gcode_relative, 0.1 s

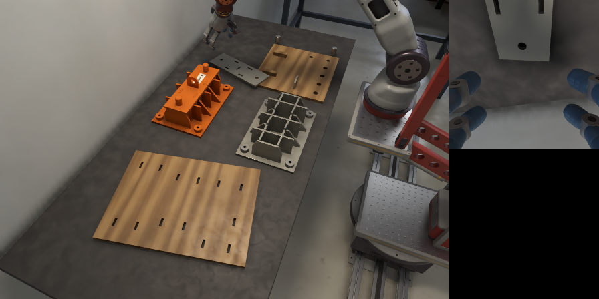R 981 3 133, 26 -30 -92, 39 90 -19, 77, tips 19 -46 147, 18 47 147, -18 46 147, -18 -46 147. Base. Camera 461 1107 840, 27 -60 -75, -91 -41 0

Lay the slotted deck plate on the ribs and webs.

M100 (base) 0.0 21.0 0.0
